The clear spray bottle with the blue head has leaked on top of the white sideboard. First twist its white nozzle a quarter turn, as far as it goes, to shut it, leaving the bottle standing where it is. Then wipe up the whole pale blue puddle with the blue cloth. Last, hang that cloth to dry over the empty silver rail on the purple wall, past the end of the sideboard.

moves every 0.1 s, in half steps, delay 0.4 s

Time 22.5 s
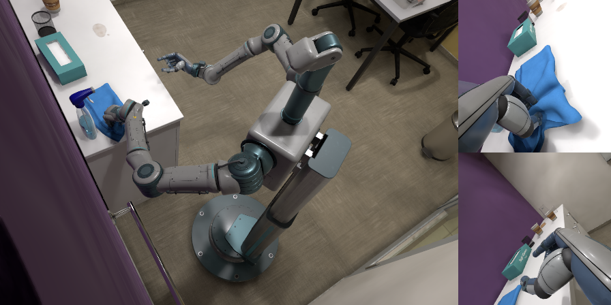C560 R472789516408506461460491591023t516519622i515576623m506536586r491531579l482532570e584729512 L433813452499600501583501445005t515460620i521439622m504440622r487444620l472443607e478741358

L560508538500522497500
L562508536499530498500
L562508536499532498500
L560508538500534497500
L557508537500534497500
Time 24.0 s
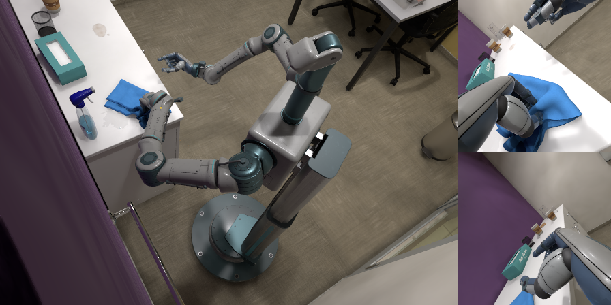C560 R472789517408506461460491591023t516519622i515576623m506536586r491531579l482532570e584729512 L466813472499600501554501416005t517460620i521439622m504440622r487445620l472443607e479741367

L451508454500468500500
L445508449499464498500
L444508452499464498500
L444508452500468500500
L443508453500474500500
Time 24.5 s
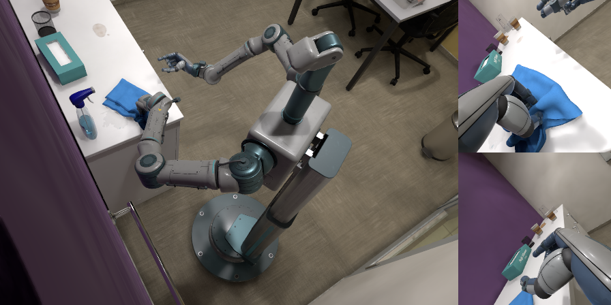C560 R473789517408506461460492591023t516519622i515576623m506536586r491531579l482532570e584729512 L463813469499600501562501422005t516460620i521439622m504440622r487445620l472443607e478740365

L442508456
L438508456497494500500
L438508459
L440508462
L457508482
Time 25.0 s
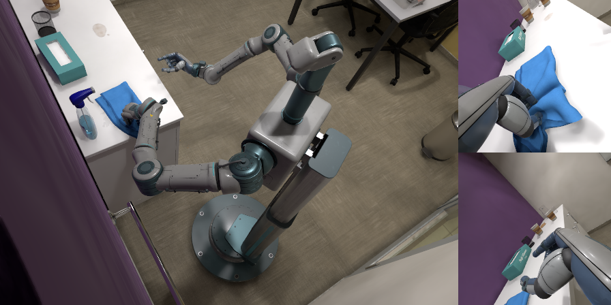C560 R473789517408506461460491591023t516519622i515576623m506536586r491531579l482532570e584729512 L447813456500600502582501443005t516460620i521439622m504440622r487445620l472443607e477739358

L481508504
L514508522
L542508534
L558508539
L561508539500504500500
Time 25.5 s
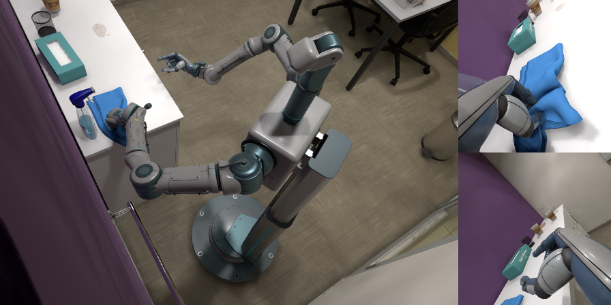C560 R473788517408506461460491591023t516519622i515576623m506536586r491531579l482532570e584729512 L435813449500600501583501444005t515460620i521439622m504440622r487445620l472443607e476736355

L562506541502514499500
L560506540500524497500
L559508543499530498500
L558506544500532500500
L560506545502534499500
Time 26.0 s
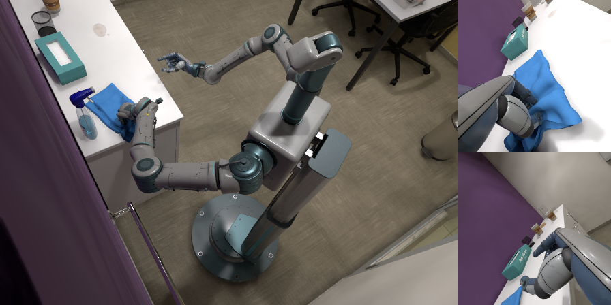C560 R473789517408506461460491591023t516519622i515576623m506536586r491531579l482532570e584729512 L446813457499600501582502443005t515460620i521439622m504440622r487444620l472443607e477737360

L557506540500532497500
L548506534500526497500
L535506527499518498500
L521506515499510498500
L509506506502504499500
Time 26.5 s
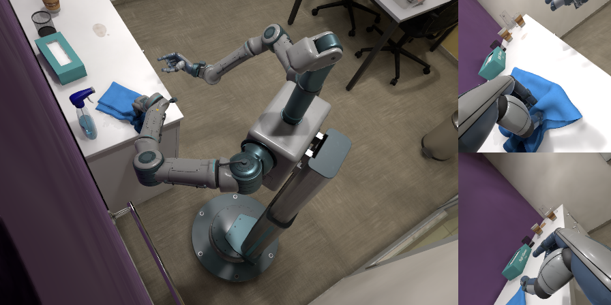C560 R472789517408506461460491591023t516519622i515576623m506536586r491531579l482532570e584729512 L461813468499600501563501422005t516460620i521439622m504440622r487445620l472443607e477736365

L503506500
hold
L500496500498500501500
L498476501494502502500
L497452500488506504500
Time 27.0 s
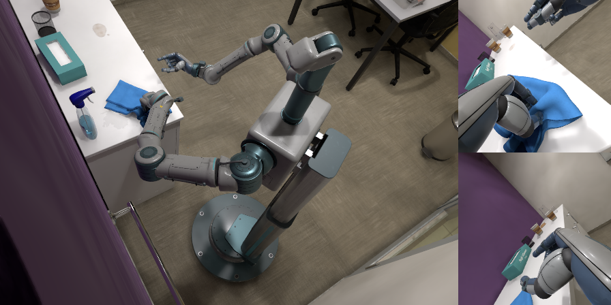C560 R472789517408506461460491591023t516519622i515576623m506536586r491531579l482532570e584729512 L467813472500600502554501416005t517460620i521439622m504440622r487445620l472443607e477736369

L501414494479512508500e491446512
L504386489473516510500e492432509
L506374481471520511500e493424500
L506378471473524510500e496428491
L503378460479526508500e497434475
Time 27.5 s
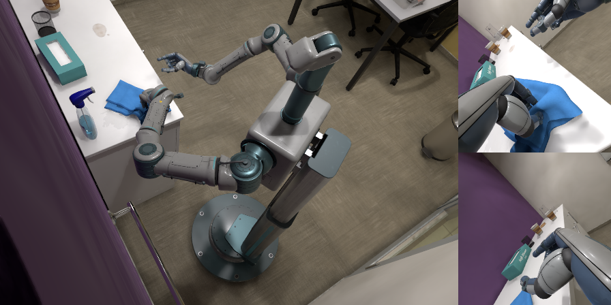C560 R472789517408506461460492591023t516519622i515576623m506536586r491531579l482532570e584729512 L466806472497600495551497414005t517460620i521439622m504440622r487445620l472443607e477732369

L502382452483528507500e498444460
L500386440486530508500e499452448
L501394430489530506500e502456436
L490412413496524505500e506476406
L480430395505516504500t500485493e513492383
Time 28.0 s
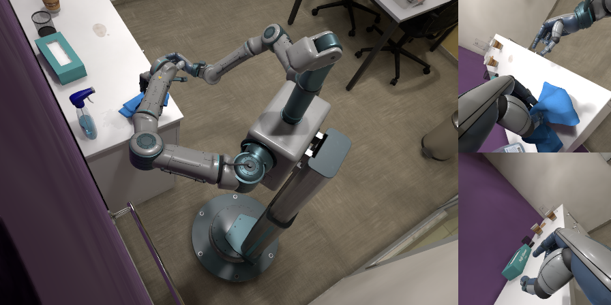C560 R472789517408506461460492591023t516519622i515576623m506536586r491531579l482532570e584729512 L466773464484596476533483407005t517460620i521440622m504441622r487445620l472443607e475714367

L477440388508512501500e523504376
L479440384510512503500e535512375
L492446382510512507500
R501500502 L507450381508512511500
L511450380506512515500
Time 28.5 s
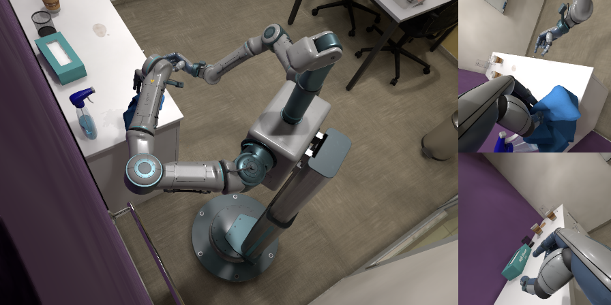C560 R472789517408506461460492591023t516519622i515576623m506536586r491531579l482532570e584729512 L464751444474594478515481403005t518460620i521439622m504441622r487445620l472443607e476706345

L508450380503512518500
L501448383495514521500
L493448386487516527500
L494446388483516527500
L500446386480516530500
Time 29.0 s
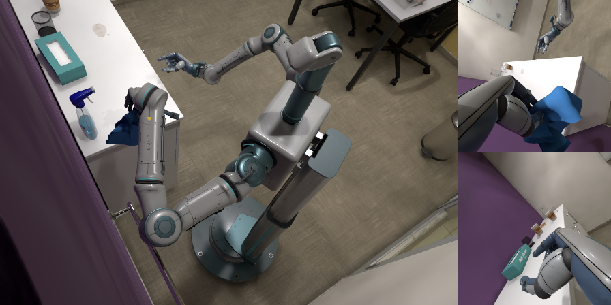C560 R472789517408506461460492591023t516519622i515576623m506536586r491531579l482532570e584729512 L462735410462592491504492400004t518459620i521439622m504441622r487445620l472443607e490710311

L505442389475516531500
L508436390471516531500
L513436393467516532500
L517436395465514533500e539514486
L523436396464510532500
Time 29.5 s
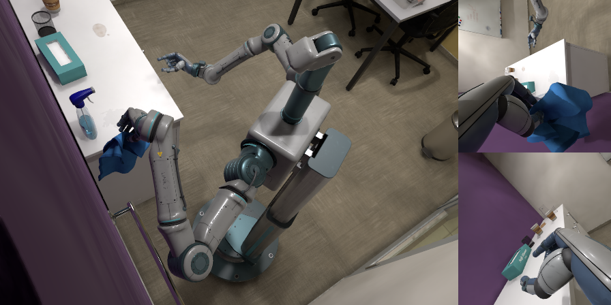C560 R472789517408506461460492591023t516519622i515576623m506536586r491531579l482532570e584729512 L460721382441580489493481402004t519459620i521439622m504441622r487445620l472443607e510717294

L529436394461508531500
L536438397458506531500
L538444397457504529500
L536452391455500523500
L531460383452496516500
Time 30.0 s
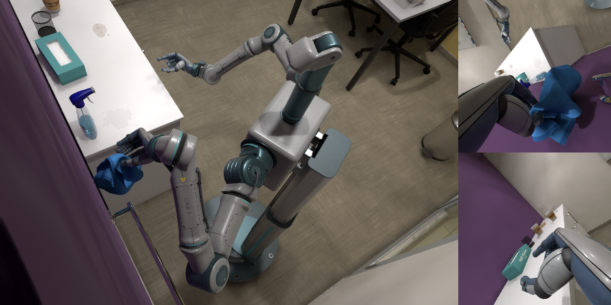C560 R472789517408506461460492591023t516519622i515576623m506536586r491531579l482532570e584729512 L463703353418553480490452413004t519459620i521439622m504441622r487445620l472443607e521724288

L528470383452492508500
L529474384451490504500e556502491
L527480405458490501500e561498492
L522484432468492501500e549496496
L511490464484494502500e526500498
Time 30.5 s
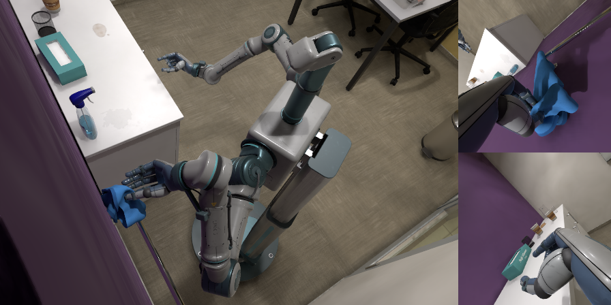C560 R472789517408506461460492591023t516519622i515576623m506536586r491531579l482532570e584729512 L472687321407519468503418443004t519460620i521440622m504442622r487445620l472443607e530728286

hold
hold
hold
hold
L500500497
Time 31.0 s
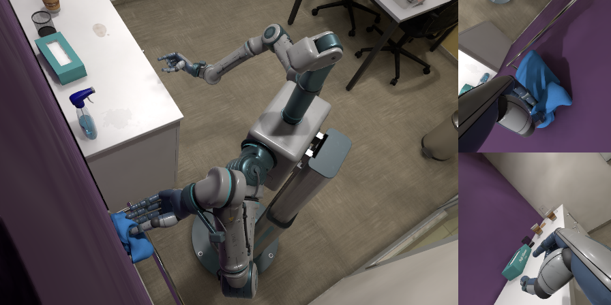C560 R473789517408506461460492591023t516519622i515576623m506536586r491531579l482532570e584729512 L478683302409507459507406467004t520460620i521440622m504442622r487445620l472443607e542729285

hold
hold
hold
hold
hold
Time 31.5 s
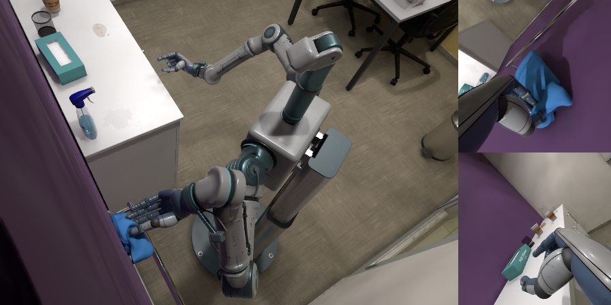C560 R472789517408506461460492591023t516519622i515576623m506536586r491531579l482532570e584729512 L478683302409507459507406467004t520460620i521440622m504442622r487445620l472443607e543728285

hold
L499504498499500498500
L499516496
L500530493500500497500e521520505
L500546490501500494500
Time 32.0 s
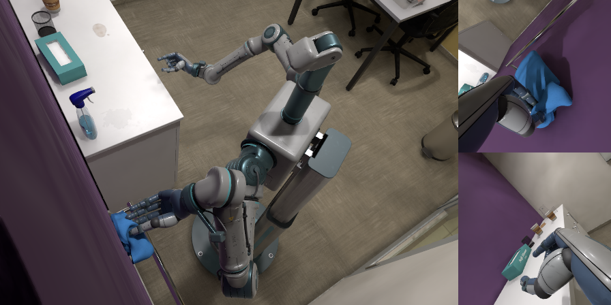C560 R472789517408506461460492591023t516519622i515576623m506536586r491531579l482532570e584729512 L478683302409507459507406467004t520460620i521440622m504442622r487445620l472443607e543728285

L502560489498498491500
L500562490500498483500
L500554493501498474500
L499544496499496468500
L502536499499496466500
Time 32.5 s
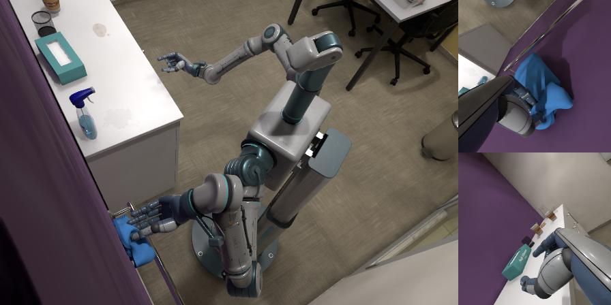C560 R473789517408506461460492591023t516519622i515576623m506536586r491531579l482532570e584729512 L478691301410510458504405468004t520460620i521440622m504442622r487445620l472443607e546733285

L500534500501498464500
L500538500503498463500
L502548503503498463500
L506558505507500465500
L508564507508500467500
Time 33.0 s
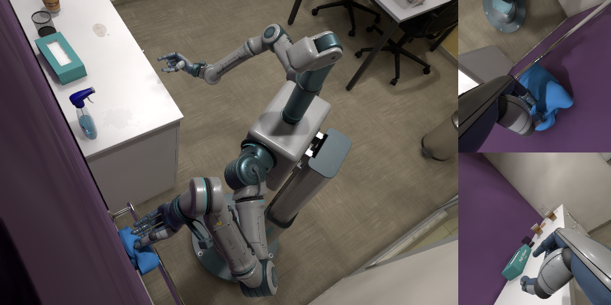C560 R472789517408506461460492591023t516519622i515576623m506536586r491531579l482532570e584729512 L479703299416530456483406469003t520459620i521440622m504442622r487445620l472443607e555730285

L510564507508500464500
L517560513508500464500
L526554518508500467500
L535548524506500468500
L538546524506498468500
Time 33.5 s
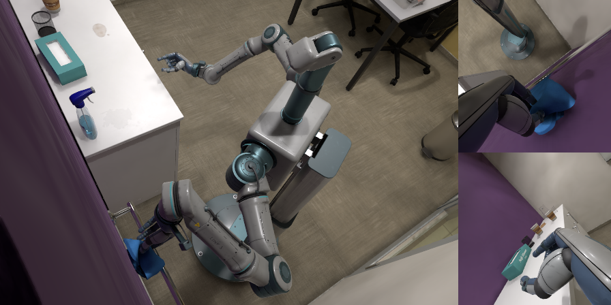C560 R472789517408506461460492591023t516519622i515576623m506536586r491531579l482532570e584729512 L481720301433560457452420465003t520458619i521439622m504442622r487445620l472443607e561719285

L533550525506498471500
L528558521504498475500
L522562516503498478500
L519560513503498480500
L517550513503500483500
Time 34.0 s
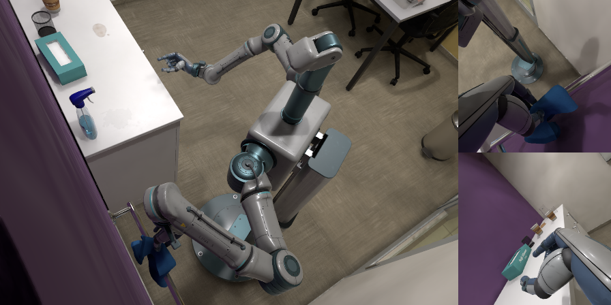C560 R472789517408506461460492591023t516519622i515576623m506536586r491531579l482532570e584729512 L490735306455580460430441460003t521458619i521439622m504442622r487445620l472443607e564710286

L512536509500500487500t497488495e494512495
L506520505
hold
hold
hold
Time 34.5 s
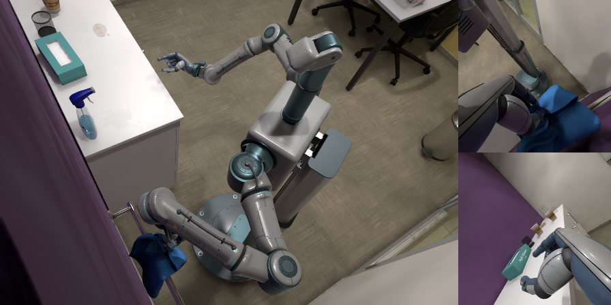C560 R472789517408506461460492591023t516519622i515576623m506536586r491531579l482532570e584729512 L496750310471587461421455458002t521457619i521438622m504442622r487445620l472443607e564710286

hold
hold
hold
hold
hold
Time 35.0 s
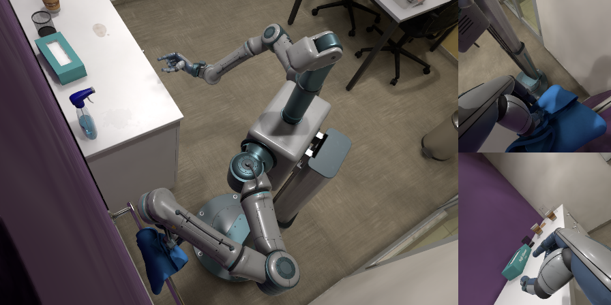C560 R472789517408506461460492591023t516519622i515576623m506536586r491531579l482532570e584729512 L497752310472588461421456458002t521457619i521438622m504441622r487445620l472443607e563711286

hold
hold
hold
hold
hold
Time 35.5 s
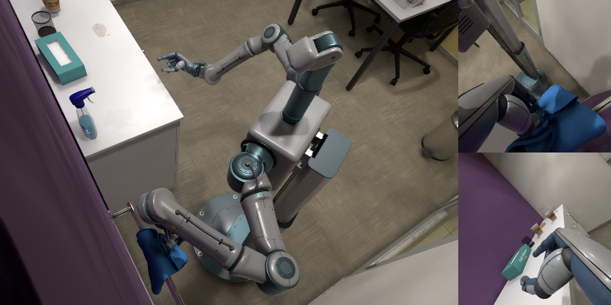C560 R472789517408506461460492591023t516519622i515576623m506536586r491531579l482532570e584729512 L497752310472588461421456458002t521457619i521438622m504441622r487445620l472443607e563711286

hold
hold
hold
hold
hold
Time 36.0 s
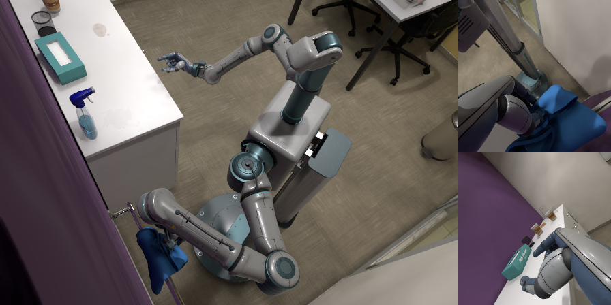C560 R472789517408506461460492591023t516519622i515576623m506536586r491531579l482532570e584729512 L497752310472588461421456458002t521457619i521438622m504441622r487445620l472443607e563711286

hold
hold
hold
hold
hold
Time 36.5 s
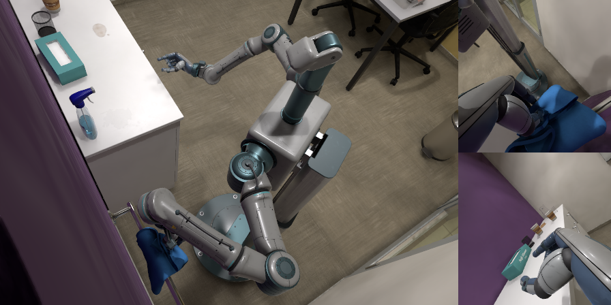C560 R472789517408506461460492591023t516519622i515576623m506536586r491531579l482532570e584729512 L497752310472588461421456458002t521457619i521438622m504441622r487445620l472443607e563711286

Lt497489495m500503498
Lt496498499i500506499m500497500r500494500l499494501
Lt495515503i500493501m500488501r500486500l499485501
Lt494525503i500486500m500484501r500482500l500484500
Lt496525502i500485499m500485500r501488499l501485499
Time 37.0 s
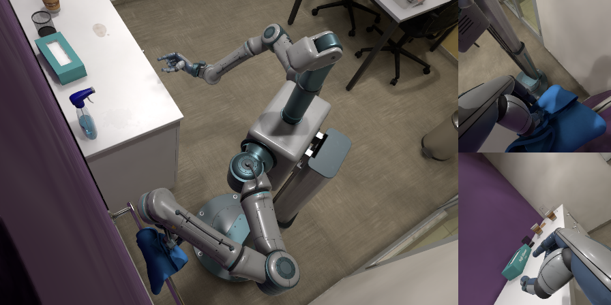C560 R472789517408506461460492591023t516519622i515576623m506536586r491531579l482532570e584729512 L497752310472588461421456458002t521457619i521438622m504441622r487445620l472443607e563711286

Lt497521501i500490499m500492500r500489499l501491499
Lt498517500i500497499l500494499
Lt498516500
L494502495t498515500r500499500
Lt498514501
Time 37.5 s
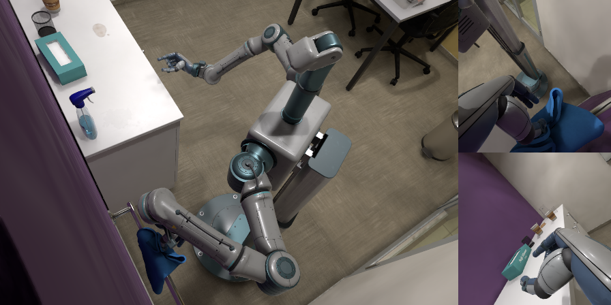C560 R473789517408506461460492591023t516519622i515576623m506536586r491531579l482532570e584729512 L497752311472588461420456458036t516475621i521424623m504424623r488427619l472425608e563711286

Lt498514501
hold
hold
Lt499513500
Lt499512499
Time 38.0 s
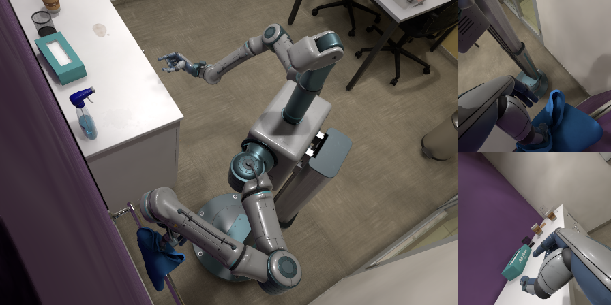C560 R473788517408506461460492591023t516519622i515576623m506536586r491531579l482532570e584729512 L498751311472588461421456458044t515481621i521422623m504423623r487422619l472421607e563711286

Lt500510499
Lt500509499
Lt499510499
Lt499511499
Lt499513500
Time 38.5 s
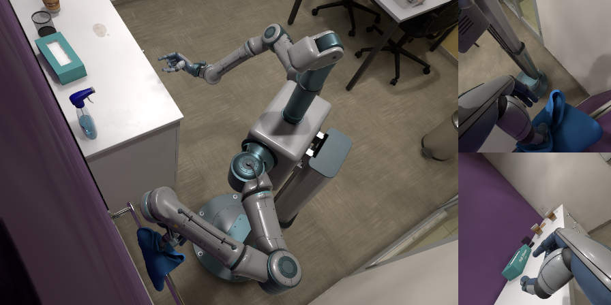C560 R473788517408506461460492591023t516519622i515576623m506536586r491531579l482532570e584729512 L498751311471587461421455458044t515481620i521422623m504423623r487422619l472421607e563711286

hold
hold
hold
Lt498512500
hold
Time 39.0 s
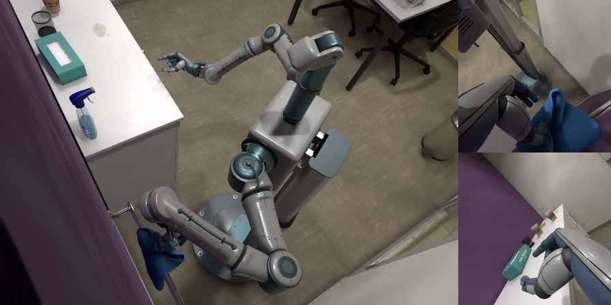C560 R473788517408506461460492591023t516519622i515576623m506536586r491531579l482532570e584729512 L498751311471587461421455458044t516481618i521422623m504423623r487422619l472421607e563711286

hold
hold
hold
hold
Lt498511500
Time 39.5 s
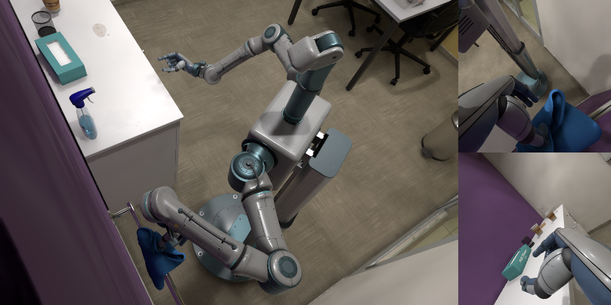C560 R473788517408506461460492591023t516519622i515576623m506536586r491531579l482532570e584729512 L498751311471587461421455458045t516483618i521422623m504423623r487422619l472421607e564711286

hold
hold
hold
hold
hold
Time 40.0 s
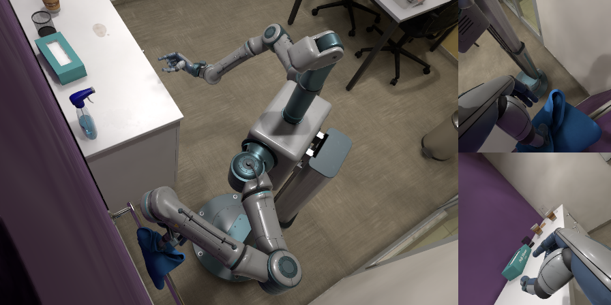C560 R473788517408506461460492591023t516519622i515576623m506536586r491531579l482532570e584729512 L498751311471587461421455458046t515483618i521422623m504423623r487422619l472421607e564711286

hold
hold
hold
hold
hold
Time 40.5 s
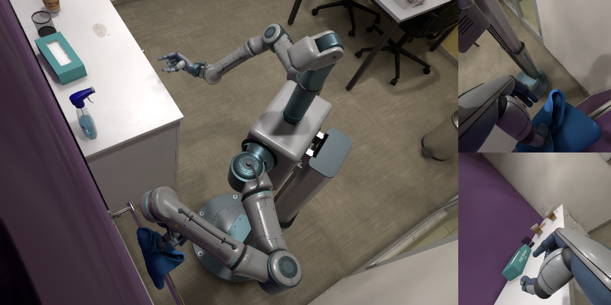C560 R473788517408506461460492591023t516519622i515576623m506536586r491531579l482532570e584729512 L498751311471587461421455458046t515483618i521422623m504423623r487422619l472421607e564711286

hold
hold
hold
hold
hold
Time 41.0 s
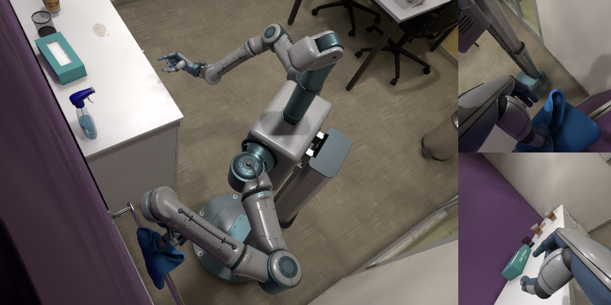C560 R473788517408506461460492591023t516519622i515576623m506536586r491531579l482532570e584729512 L498751311471587461421455458046t515483618i521422623m504423623r487422619l472421607e564711286

Lt497511500
hold
hold
hold
hold
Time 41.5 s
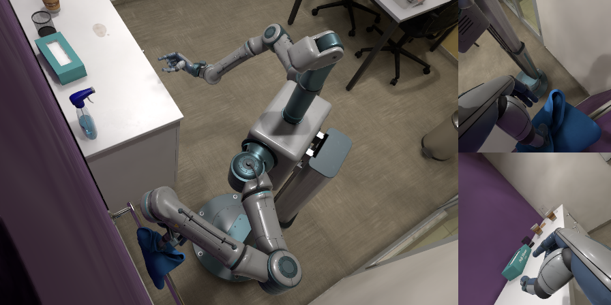C560 R473788517408506461460492591023t516519622i515576623m506536586r491531579l482532570e584729512 L498751311471587461421455458046t515483618i521422623m504423623r487422619l472421607e564711286

hold
hold
hold
hold
hold
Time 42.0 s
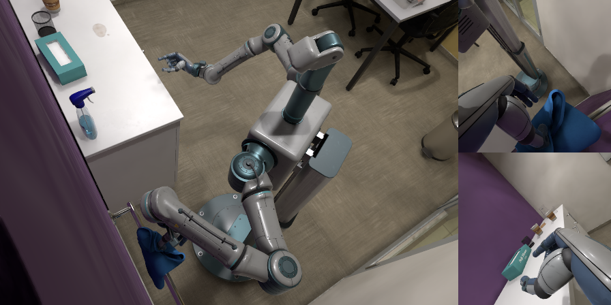C560 R473788517408506461460492591023t516519622i515576623m506536586r491531579l482532570e584729512 L498751311471587461421455458046t515483618i521422623m504423623r487422619l472421607e564711286

hold
Lt498510501
hold
hold
hold
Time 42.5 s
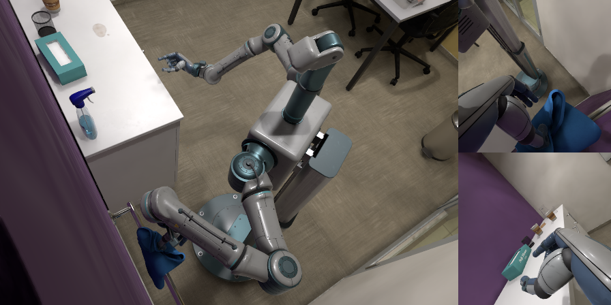C560 R473788517408506461460492591023t516519622i515576623m506536586r491531579l482532570e584729512 L498751311471587461421455458046t515483618i521422623m504423623r487422619l472421607e564711286

hold
hold
hold
hold
hold
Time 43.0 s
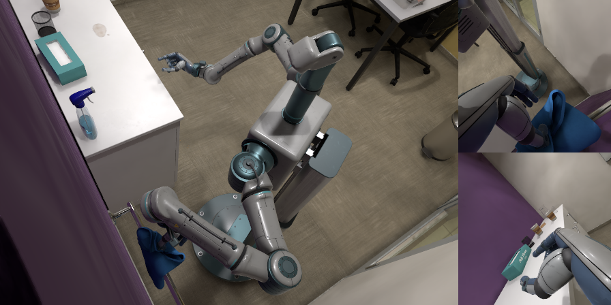C560 R473788517408506461460492591023t516519622i515576623m506536586r491531579l482532570e584729512 L498751311471587461421455458046t515483618i521422623m504423623r487422619l472421607e564711286

hold
hold
hold
hold
hold
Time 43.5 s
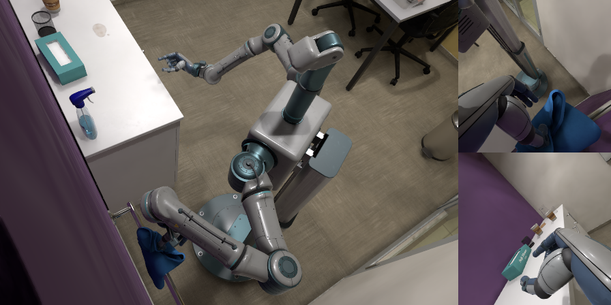C560 R473788517408506461460492591023t516519622i515576623m506536586r491531579l482532570e584729512 L498751311471587461421455458046t515483618i521422623m504423623r487422619l472421607e564711286

hold
hold
hold
hold
hold
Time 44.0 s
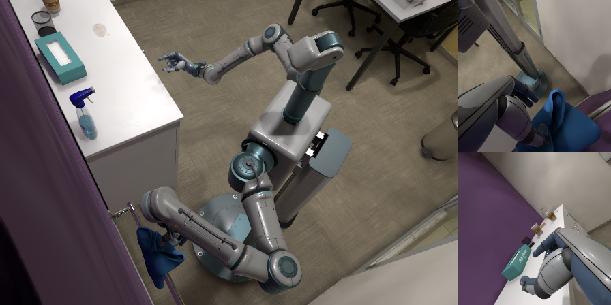C560 R473788517408506461460492591023t516519622i515576623m506536586r491531579l482532570e584729512 L498751311471587461421455458046t515483618i521422623m504423623r487422619l472421607e564711286

hold
hold
hold
hold
hold
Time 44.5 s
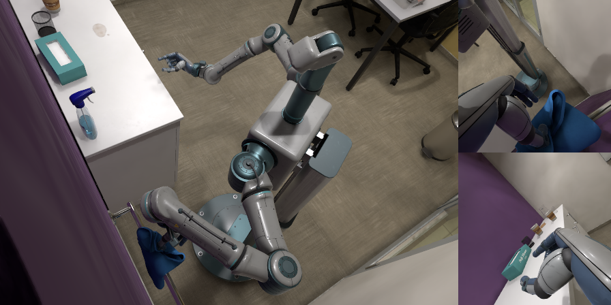C560 R473788517408506461460492591023t516519622i515576623m506536586r491531579l482532570e584729512 L498751311471587461421455458046t515483618i521422623m504423623r487422619l472421607e564711286

hold
hold
hold
hold
hold
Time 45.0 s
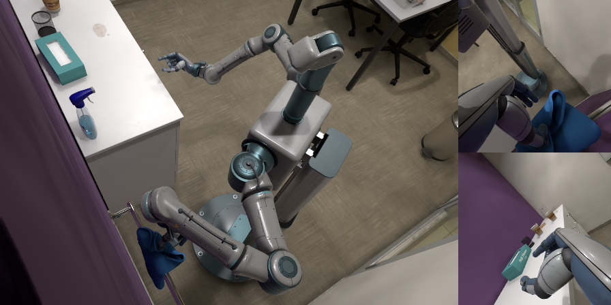C560 R473788517408506461460492591023t516519622i515576623m506536586r491531579l482532570e584729512 L498751311471587461421455458046t515483618i521422623m504423623r487422619l472421607e564711286

hold
hold
hold
hold
hold
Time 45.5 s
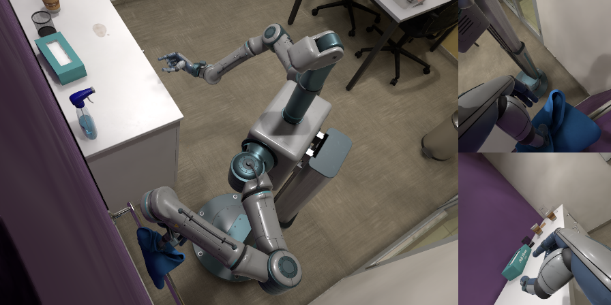C560 R473788517408506461460492591023t516519622i515576623m506536586r491531579l482532570e584729512 L498751311471587461421455458046t515483618i521422623m504423623r487422619l472421607e564711286

hold
hold
Lt499511500
hold
hold
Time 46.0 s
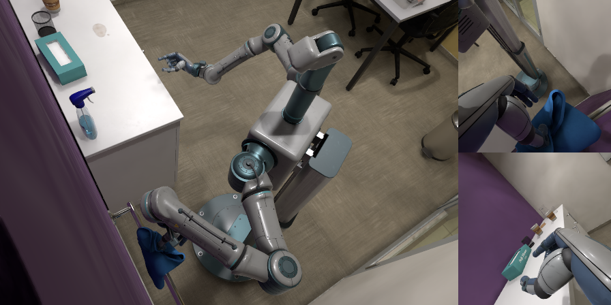C560 R473788517408506461460492591023t516519622i515576623m506536586r491531579l482532570e584729512 L498751311471587461421455458046t515483618i521422623m504423623r487422619l472421607e564711286

hold
hold
L492512493t498510500
L494518495
L494524495
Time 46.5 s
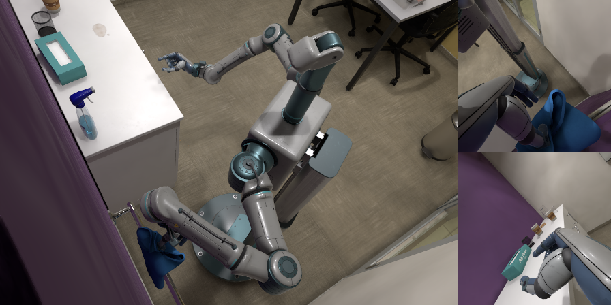C560 R473788517408506461460492591023t516519622i515576623m506536586r491531579l482532570e584729512 L498751311471587461421455458046t515483618i521422623m504423623r487422619l472421607e564711286

L491530494
L488530491
L487528490
L486522488
hold
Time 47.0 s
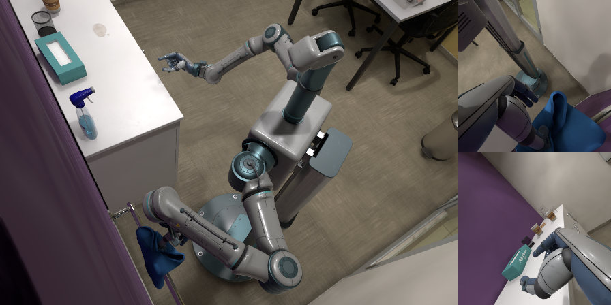C560 R473788517408506461460492591023t516519622i515576623m506536586r491531579l482532570e584729512 L499753312470587460421454458049t515486618i521422623m504423623r487422619l472421607e564713286

hold
hold
hold
hold
hold
